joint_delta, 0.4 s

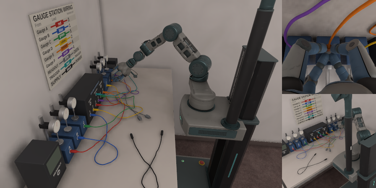R joints 88 -64 40 97 -19 -1 -64, 650 -295 921, 73 5 -68, 44 73 52, 11, tips 0 -19 156, 17 0 155, 0 12 153, -12 0 153. Torso joints 593. Base. Camera 287 956 1566, 11 -85 -52, -99 -13 0

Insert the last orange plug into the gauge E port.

R492506506490502503503489t500507497i489500495m500495498r504500498 B500500500
